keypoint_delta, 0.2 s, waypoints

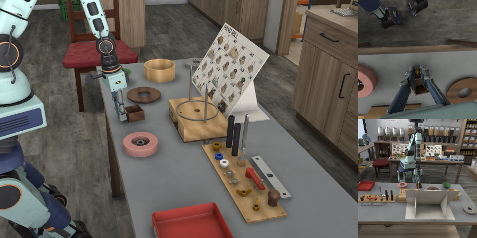R -201 691 1259, 12 99 7, -48 0 88, 16. Base. Camera 1521, 1 49 87, 100 -2 0

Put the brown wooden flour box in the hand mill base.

R505489498492501514508501486
